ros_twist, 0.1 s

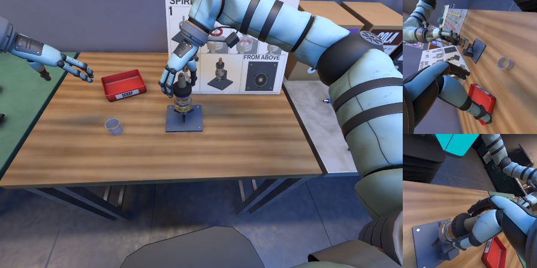R 512 -67 146, 1 0 -100, -41 91 -1, 62, tips 13 2 105, 17 77 106, 4 77 106. L 585 209 164, 33 -2 -94, 16 99 4, 81, tips 13 10 103, 18 -89 104, 3 -90 105. Base. Camera 149 -19 454, 55 -17 -82, -24 -97 4

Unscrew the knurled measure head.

right_twist: {linear: {x: 0.000, y: 0.000, z: 0.000}, angular: {x: 0.00, y: 0.00, z: 0.00}}
right_gripper: {position: 0.061}
right_thumb: {thumb_x: 0.000, thumb_y: 0.000, thumb_z: 0.000}
right_index: {index_x: 0.000, index_y: 0.000, index_z: 0.000}
right_middle: {middle_x: 0.001, middle_y: -0.014, middle_z: 0.000}
left_twist: {linear: {x: 0.000, y: 0.000, z: 0.000}, angular: {x: 0.00, y: 0.00, z: 0.00}}
left_gripper: {position: 0.081}
left_thumb: {thumb_x: 0.000, thumb_y: 0.000, thumb_z: 0.000}
left_index: {index_x: 0.000, index_y: 0.000, index_z: 0.000}
left_middle: {middle_x: 0.000, middle_y: 0.000, middle_z: 0.000}
cmd_vel: {linear: {x: 0.000, y: 0.000}, angular: {z: 0.00}}
